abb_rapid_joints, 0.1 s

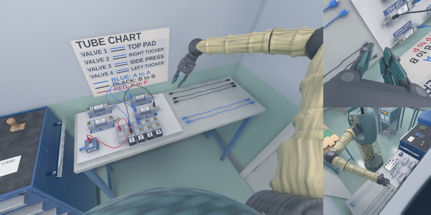R joints 112 53 50 90 -59 -54 69, 818 -354 180, 10 34 -94, 72 62 30, 28. Torso joints 766. Base. Head -18 47. Camera 126 -25 764, 65 -21 -73, -31 -95 0
MoveAbsJ [112.0,53.4,49.8,90.3,-58.9,-54.4,69.0], vmax, fine, tool0;
g_MoveTo 27.9;
Set_torso [766.3];
Set_base [0.0,0.0,0.0];
Set_head [-18.0,47.0];

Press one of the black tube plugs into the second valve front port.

MoveAbsJ [106.8,54.2,52.8,84.6,-47.6,-56.5,70.5], vmax, fine, tool0;
Set_torso [765.0];
Set_base [0.1,0.0,0.0];
